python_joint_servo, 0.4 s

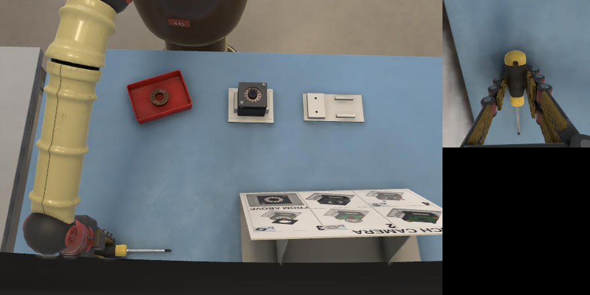R joints 6 70 10 41 4 61 -107, 844 -70 30, -1 7 -100, -99 -14 0, 30. Torso joints 327. Base. Camera 934 202 1029, -35 -3 -94, -13 99 1
arm.servo_j([0.109, 1.214, 0.176, 0.709, 0.075, 1.058, -1.860])
arm.gripper.move(0.030)
torso.move(0.327)
base.move(0.000, 0.000, 0.000)

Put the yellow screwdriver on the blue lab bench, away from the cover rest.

arm.servo_j([0.109, 1.228, 0.176, 0.701, 0.077, 1.050, -1.862])
arm.gripper.move(0.000)
